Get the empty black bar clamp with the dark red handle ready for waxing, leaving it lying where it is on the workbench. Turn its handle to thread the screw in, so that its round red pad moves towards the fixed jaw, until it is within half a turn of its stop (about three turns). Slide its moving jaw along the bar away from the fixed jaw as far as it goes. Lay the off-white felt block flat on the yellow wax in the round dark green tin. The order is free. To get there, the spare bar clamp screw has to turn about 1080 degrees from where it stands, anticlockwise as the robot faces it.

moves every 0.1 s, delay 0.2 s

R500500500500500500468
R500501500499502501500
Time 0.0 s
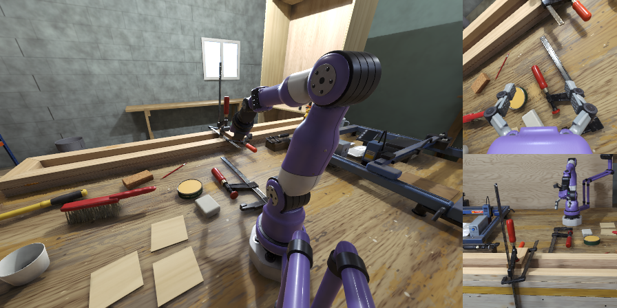C526 R502556398476573564596527505082

R499502501498504504500
R498503501495508508500
R496505502492512511500
R494507503489517515500
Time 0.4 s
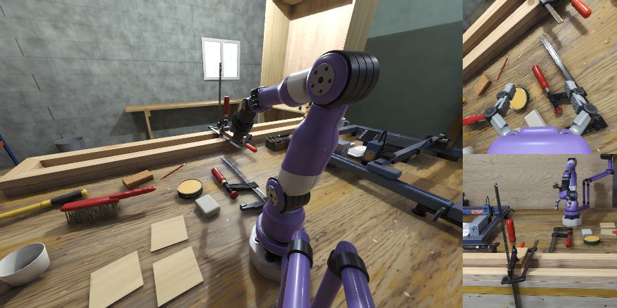C526 R502557398476574563594533497076

R493510503487522520500
R493512503484527523500
R492512504482531525500
R491513504480533525500
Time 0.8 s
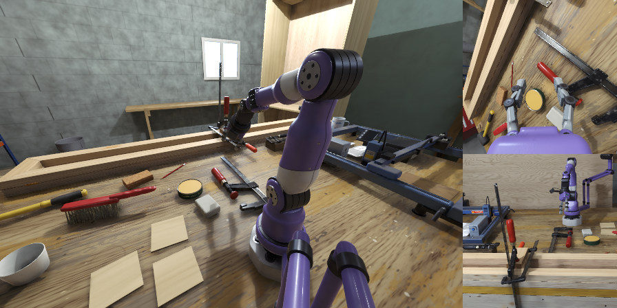C526 R499561400473578556574554460050

R491513504480534524500
R492513504479534523500
R493513503479534523500
R494513502479535521500
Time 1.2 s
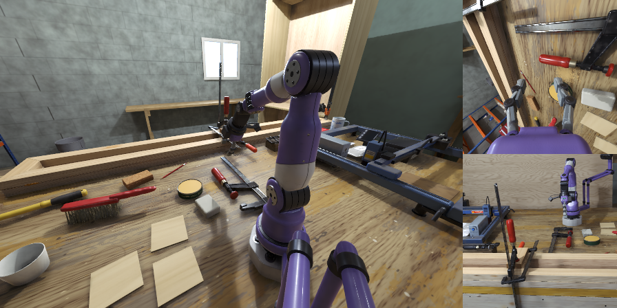C526 R495567402469584545521552418050

R494513502478536520500
R494514501477536518500
R494515501477536517500
R495514501478534516500
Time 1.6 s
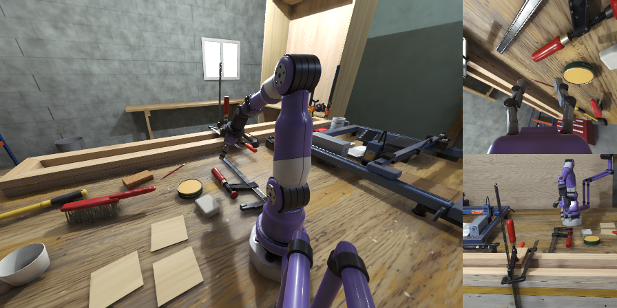C526 R492573403465587534461520410050

R496512501479532514500
R497510501482528511500
R497508501486522508500
R498506500490516506500
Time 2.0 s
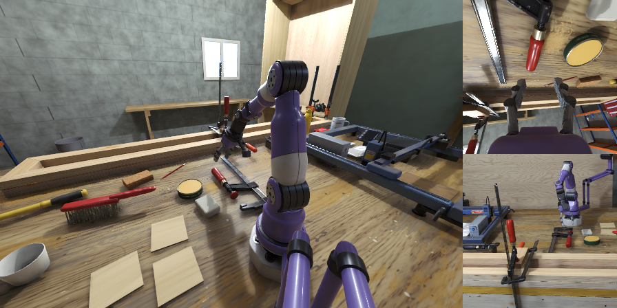C526 R490579403461589524423483439050

R499504500493510504500
R500502500496505502500
R500501500499502501500
hold
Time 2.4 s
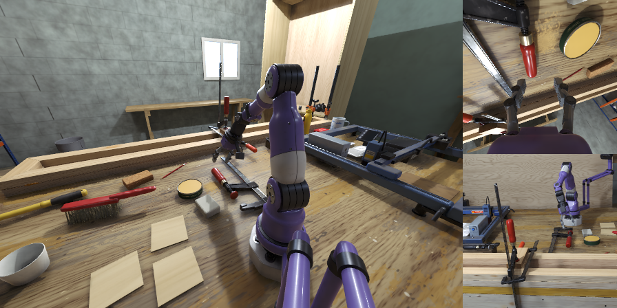C526 R490581403459589521415471456050

R500500500500500500500
R500500500500500500490
R499503503
R498507507499500500500
R497516512498500501500
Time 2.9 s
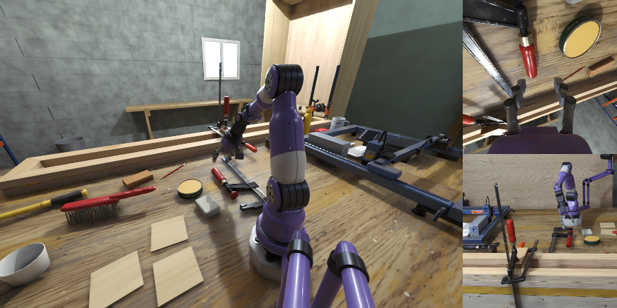C526 R489581404459589521415471456050

R495525518498500502500
R493530520497500503500
R492530518497500503500
R492527514498500504500
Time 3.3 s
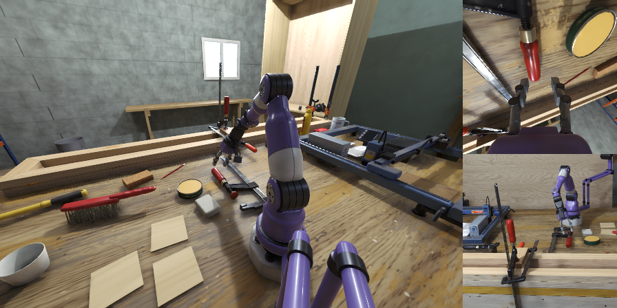C526 R487591411456588517416467457040

R492522509498500504500
R494516505498500503500
R496510502499500503500
R498505501
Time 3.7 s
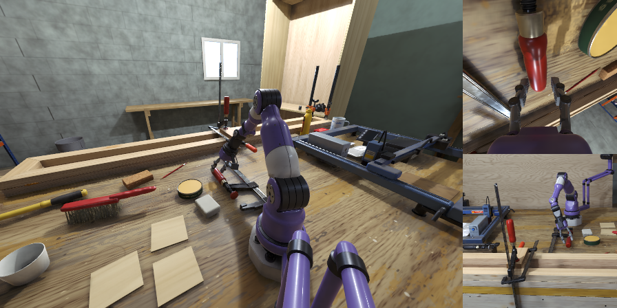C526 R484601415452587513418461458040

hold
R500500500
hold
R500500500500500500486
hold
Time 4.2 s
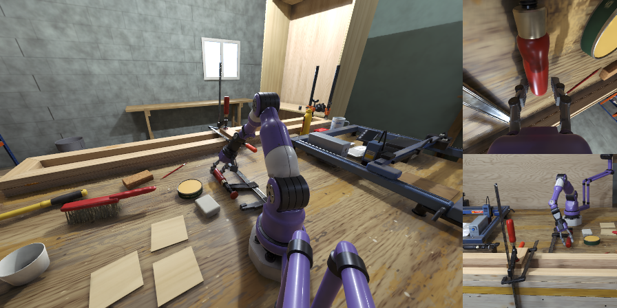C526 R483602415451586513418459459040

hold
hold
R500500500
R499499502501500498500
R498498504503500494492
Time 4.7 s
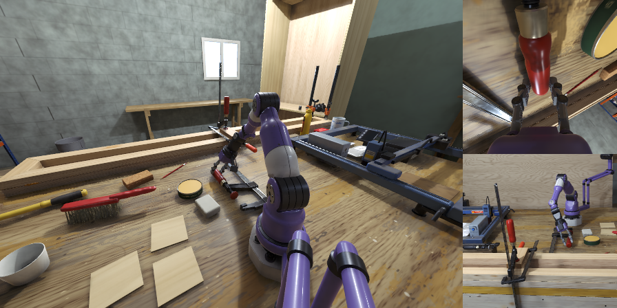C526 R484603415451586513418460459033

R495498507506500489500
R492498510509500484500
R491498512511500481500
R491498512511499480500
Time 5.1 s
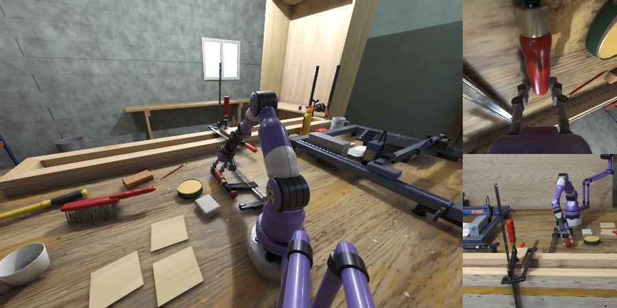C526 R482602417462591518414473457033

R492498510510499483500
R493498508508499488500
R495500505510499482500
R495501503516499470500
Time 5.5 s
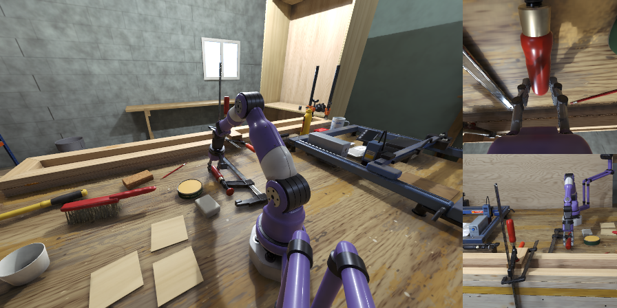C526 R479602421488594531410504456033

R495502500519499464500
R496502499519499465500
R497502498513499475500
R499501498
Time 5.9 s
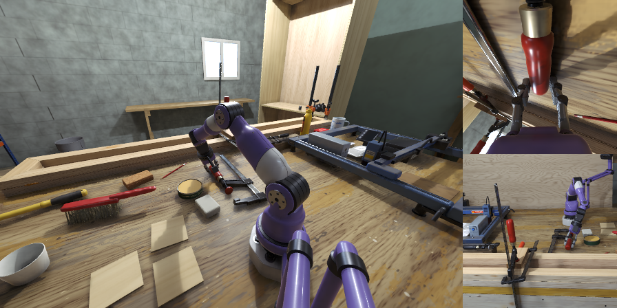C526 R478603422528581552423551462033

hold
hold
R500502499500500499514
R500502499500500499507
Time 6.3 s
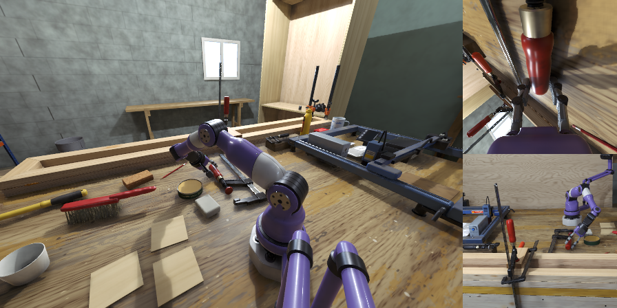C526 R477602422539571558432565466033

hold
hold
R501502500497500504500
R503501502490503521500
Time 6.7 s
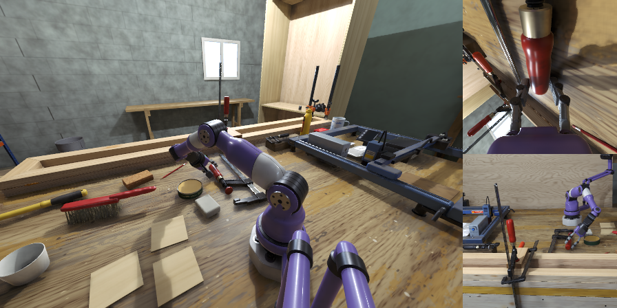C526 R477603422540570559433566467046

R505499504482506537500
R506498503479504543500
R505498501479501545500
R504499500480500546500
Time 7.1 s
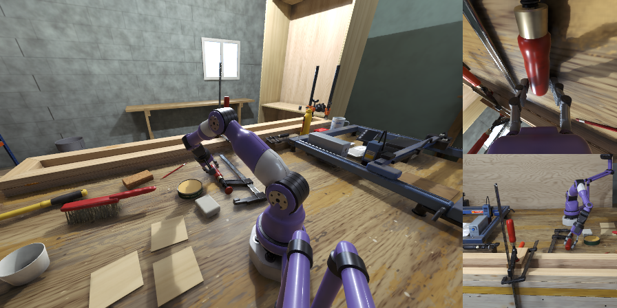C526 R478603423512590543413530462040

R504499500482500542500
R503499499489500526500
R502499500
hold
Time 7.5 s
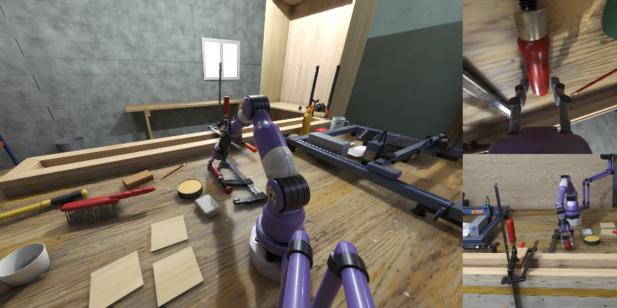C526 R480603423456588518414464463040

hold
R500500500500500500486
hold
hold
hold
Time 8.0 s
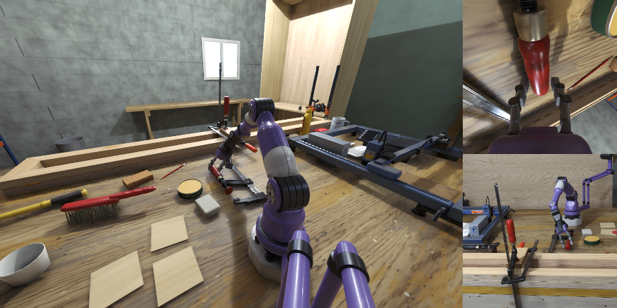C526 R480602423452586517416461463040

hold
hold
R500500500501500498500
R499499500504500490500
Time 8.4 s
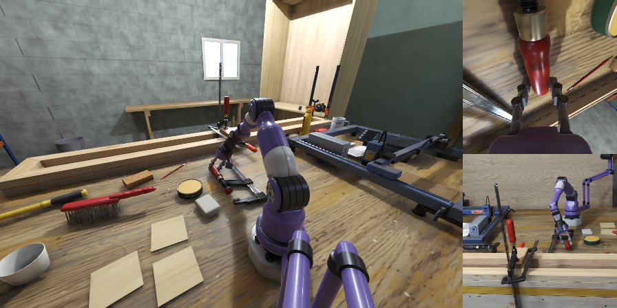C526 R480602423452586517416461463033

R497499499509500479490
R496499498514500467500
R496499498518501459500
R496500498519501457500
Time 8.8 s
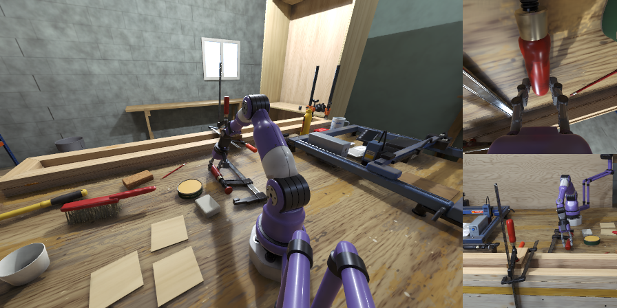C526 R479602423481594529409493460033

R496500498519501459500
R496501497516501466500
R497502497511501476500
R499501498506501488500
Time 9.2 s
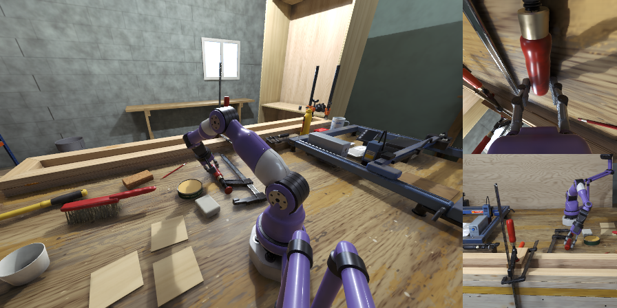C526 R478602422535578552424556467033

hold
hold
R500502500500501500515
R500502500500501500507
